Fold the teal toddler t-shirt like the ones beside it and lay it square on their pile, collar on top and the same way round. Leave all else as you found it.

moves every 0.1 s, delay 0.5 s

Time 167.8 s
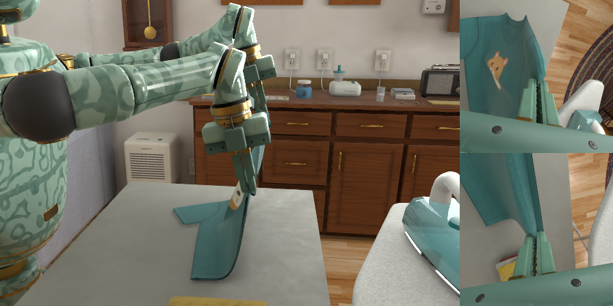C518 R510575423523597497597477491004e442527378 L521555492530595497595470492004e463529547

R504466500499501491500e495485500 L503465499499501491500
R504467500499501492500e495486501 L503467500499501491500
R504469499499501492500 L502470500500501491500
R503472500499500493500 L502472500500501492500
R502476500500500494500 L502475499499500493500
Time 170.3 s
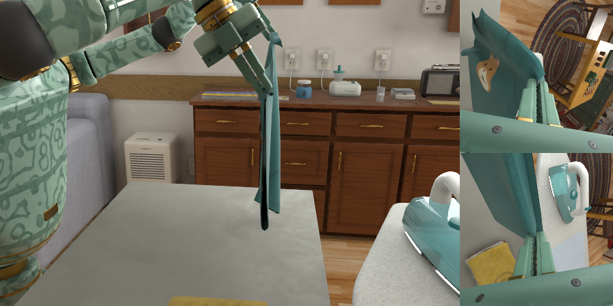C518 R516532423555583492582444489004e436508378 L525512491564577492576436490003e459512546

hold
hold
hold
hold
hold
hold
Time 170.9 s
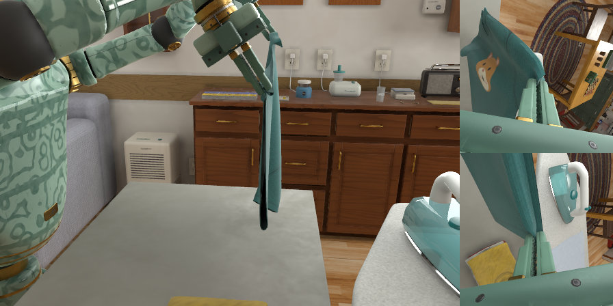C518 R516532423555583492582444489004e436508378 L525512491564577492576436490003e459512546

hold
hold
hold
hold
R497501500 L497501500
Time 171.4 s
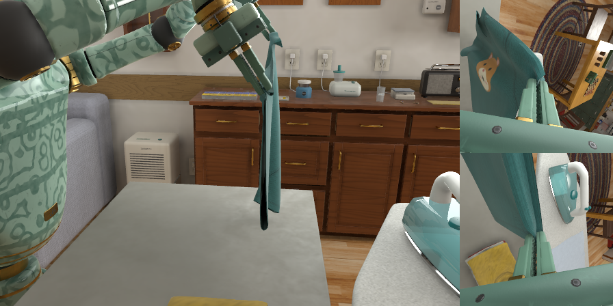C518 R516532423555583492582444489004e436508378 L525512491564577492576436490003e459512546

R495504501501500501500 L495503501500500501500
R492508501501500502500 L492507502500500502500
R490511501500500503500 L489511502500500503500
R487515502500500503500 L486516502500500504500
R484518503501500504500 L484518502501501505500
R481521502501500505500 L482520503501501506500
R480523503501500505500 L480521503501500506500
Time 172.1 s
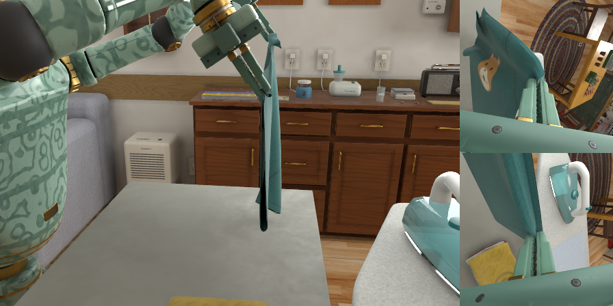C518 R515532423555583493582444489004e436508377 L525513491563577492576436490003e459512546

R479524503501500505500 L478523503501500506500
R478524503501500506500 L477524503501500507500
R478524502500500506500 L477524503500500507500
R478524503500500506500 L477524503500500507500
R478523503501500506500 L478523503501500507500
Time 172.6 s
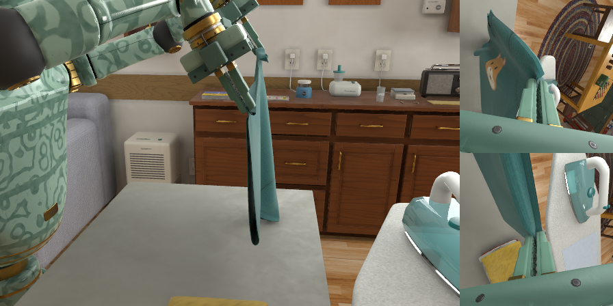C518 R508541424550586494586450488004e434511373 L517521492558581492581442489003e459515552

R479522503501500505500 L479522503501500506500
R479521503501500505500 L479521503501500506500
R479521503501500505500 L479520503501500506500
R479521503500500505500 L478520503501500506500
R478522503500500505500 L477521503501500506500
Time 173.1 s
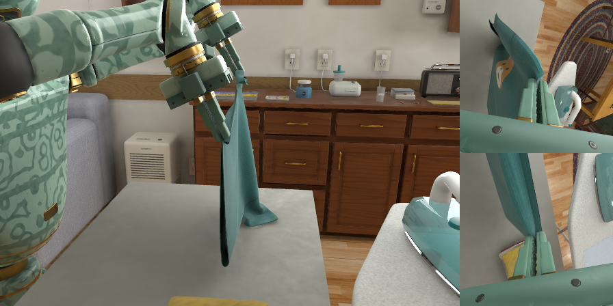C518 R497554425542591495590458488004e433514369 L506534494548587493586451488003e457517559

R477521503501500506500 L477521503500500506500
R477521503501500506500 L477522503500500507500
R477522503501500506500 L476522502501500507500
R477522503500500505500 L476521503501500506500
R477521503500500505500 L477521503501500506500e499509506
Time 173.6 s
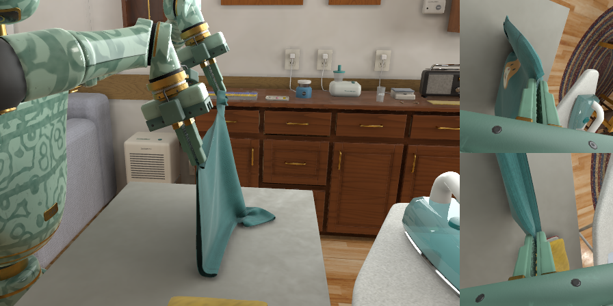C518 R486566427534594496593466488004e432517365 L495546495539592495591460488003e455520564

R477521503501500505500 L477520503501500506500e500510504
R478521503501500505500 L478520503501500506500
R479520503501500504500 L479519503501500505500
R479520503500500504500 L479520503500500505500
R478520503500500504500 L478521503500500505500
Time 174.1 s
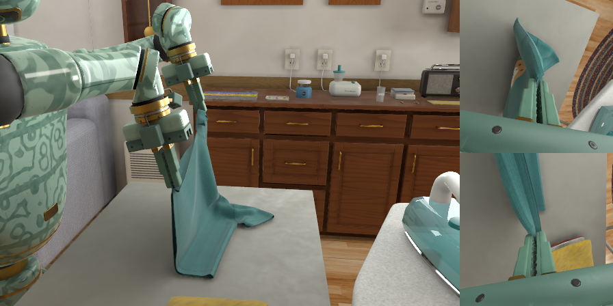C518 R474578429524597497596475487004e431521363 L483558497529596496595471487003e454523569

R478521503500500504500 L478521503501500505500
R477522503501500504500 L477522502501500505500
R477523503501500504500 L477522502501500505500
R477523503500500504500 L476522503500500505500
R477522503500500504500 L477521503500500504500
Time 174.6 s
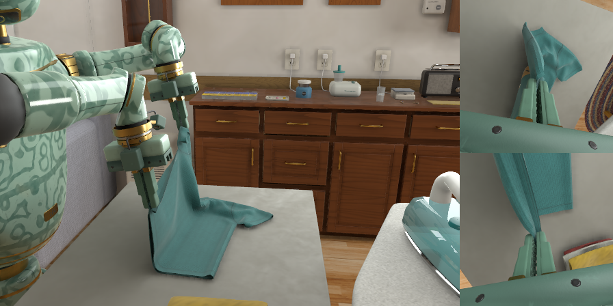C518 R462589430517599498598483487004e431526362 L472569499520598497597480487003e454528571

R478521503501500503500 L478521503501500504500
R480519502501500503500 L480519503501501504500
R482518502500500503500 L481518502500501504500
R484515503 L484515502500500503500
R487513502500500502500 L487512502500500502500
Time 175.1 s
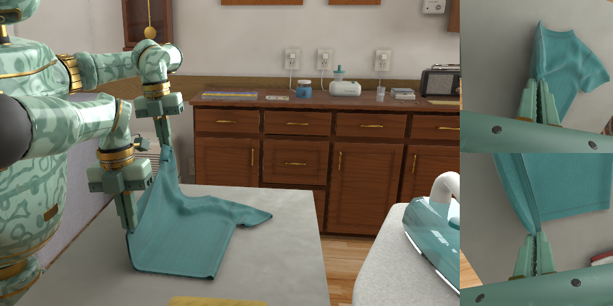C518 R451601432510599499599490487004e432532362 L460581500512599498598488487003e453533573

R491508501 L491508501500500502500
R494505500 L494505501
R497502500 L497502501
R499501500500500501500
hold
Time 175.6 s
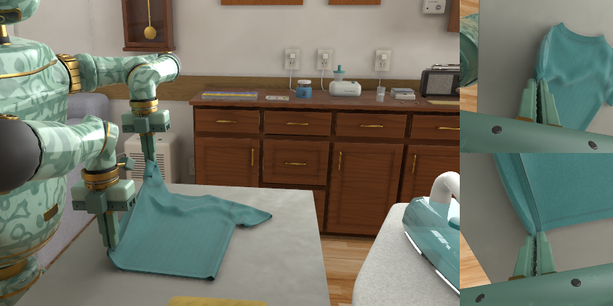C518 R440611433505600499599495487004e433539363 L450591501505600499599494486003e453539574

hold
hold
L502500499501500501500
R498500499500501501500 L505501498
R498501498 L508502497501501501500
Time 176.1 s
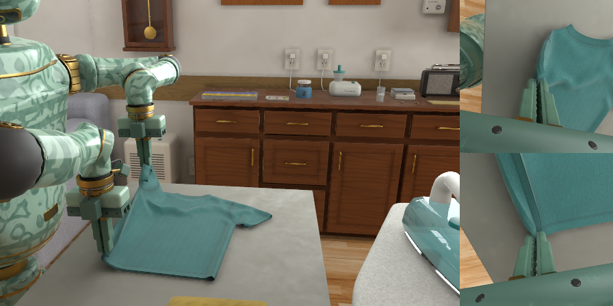C518 R438614434504600500599496487004e434541363 L447594502504600499599496486003e452541575

R498501498500502502500 L511502496500502502500e502508496
R498501498 L513503496500502502500
R499501498500502501500 L514504497500502502500
R499502499 L514505497500502502500
R499502499500501501500 L514506496500501502500
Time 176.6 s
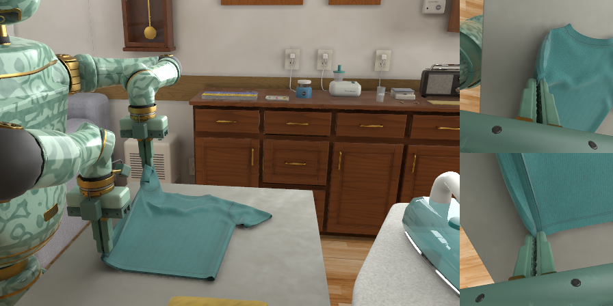C518 R438614433502600500599498486004e433541363 L449594501503600500599497486003e453541574

R500502499500502500500 L514508497501501502500
R500503499500502500500 L515510497501501503500
R500503499 L515511497500501503500
R501503499500501500500 L514512497500502503500
R501502499 L513513498500501502500
